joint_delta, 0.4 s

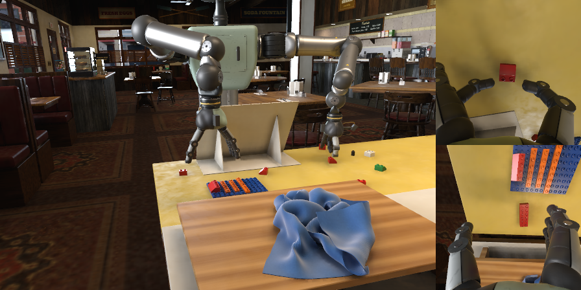R joints 101 15 -114 71 -73 16 44, 624 -113 163, 0 0 -100, -22 97 0, 126, tips 0 -75 145, 23 74 147, 0 74 147, -23 74 147. L joints 92 87 -123 123 -63 -16 -71, 320 426 36, 0 0 -100, 97 -23 0, 44, tips 0 32 129, 23 -103 129, 0 -30 131, -23 -100 132. Torso joints 736. Base. Camera 1564 -204 450, -96 11 -26, 12 99 -3

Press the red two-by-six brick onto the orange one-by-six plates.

R472454487429514507482482t500513500i500487500m500487500r500487500 L500500500500500500500499t500500501i500500500m500499500r500496496 B500500500
